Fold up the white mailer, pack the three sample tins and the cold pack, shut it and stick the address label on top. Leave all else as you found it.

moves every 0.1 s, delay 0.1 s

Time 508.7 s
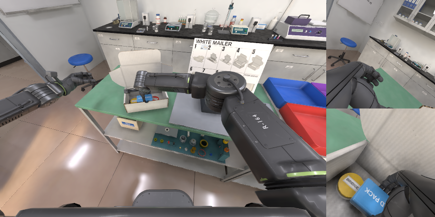C548 R471610364500600500482500598051t512508604i517571605m503571605r490571602l476567592e543552307 L408577365575529559562498422053t513494604i518428605m503428605r490428602l477426592e372556249 E500548

hold
R502499499
R503499499
hold
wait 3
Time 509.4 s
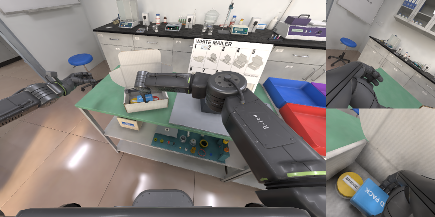C548 R471610364500600500482500598051t512508604i517571605m503571605r490571602l476567592e543552307 L408577365575529559562498422053t513494604i518428605m503428605r490428602l477426592e372556249 E500548

R501500499
R501502499
R501504499
R501504499
R501505499
R501499499
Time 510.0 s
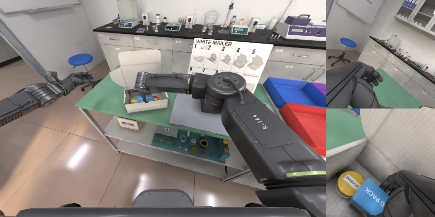C548 R471611364500600500482500598051t512508604i517571605m503571605r490571602l476567592e543553307 L408577365575529559562498422053t513494604i518428605m503428605r490428602l477426592e372556249 E500548

hold
Ri500488499r499497500
hold
hold
